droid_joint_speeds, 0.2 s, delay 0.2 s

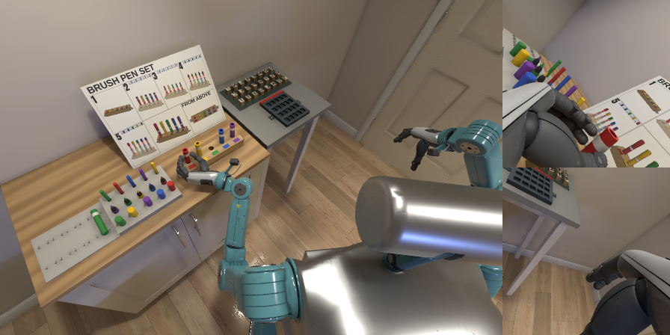R joints 75 53 -20 127 66 -115 46, 484 -296 140, 0 0 -100, 100 0 0, 96, tips 15 -12 123, 21 106 124, 4 106 125. L joints 26 13 -5 119 -63 -81 140, 557 438 76, 90 44 -3, 44 -90 1, 22, tips 15 -28 124, 21 -65 125, 4 -65 125. Torso joints 177. Base. Camera 53 309 742, 56 -11 -82, -10 -99 6

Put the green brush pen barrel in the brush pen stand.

[-0.01, 0.00, 0.00, 0.00, 0.00, 0.01, 0.00, 0.00, 0.000, 0.000, 0.000, 0.000, 0.000, 0.000, 0.000, 0.000, 0.000, 0.17, 0.12, 0.41, 0.63, 0.74, -0.69, -1.24, 0.77, 0.000, 0.000, 0.000, 0.000, 0.000, 0.000, 0.000, 0.000, 0.000, 0.002, 0.000, 0.000, 0.00]
